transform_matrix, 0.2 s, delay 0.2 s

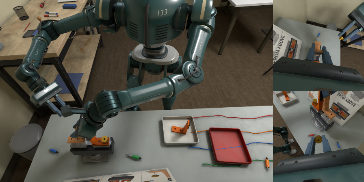R 517 -284 959, 28 65 -71, 96 -20 20, 23. L 603 -153 1008, 19 -67 -71, -96 -27 -1, 23. Base. Camera 780 153 1502, -61 -22 -76, -27 96 -7
right matrix: 0.011 0.961 0.277 0.517 0.734 -0.196 0.651 -0.284 0.679 0.196 -0.707 0.959; gripper: 0.023
left matrix: 0.188 -0.963 0.192 0.603 -0.688 -0.269 -0.674 -0.153 0.701 -0.006 -0.713 1.008; gripper: 0.023
base: 0.000 0.000 0.000

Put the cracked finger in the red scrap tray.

right gripper: 0.000
left matrix: 0.216 -0.951 0.220 0.599 -0.680 -0.308 -0.666 -0.141 0.701 -0.005 -0.713 1.094; gripper: 0.000
